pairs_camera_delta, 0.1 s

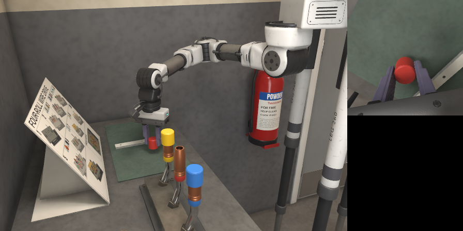R -71 89 963, 3 92 38, -94 -11 33, 33. Base. Camera 494, -3 -92 -38

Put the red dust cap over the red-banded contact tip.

position x=+0 y=-42 z=-24 rotation rx=+0.0 ry=+0.1 rz=-0.1 grip=-8 | base forward=+0 left=+0 turn_left=+0.0
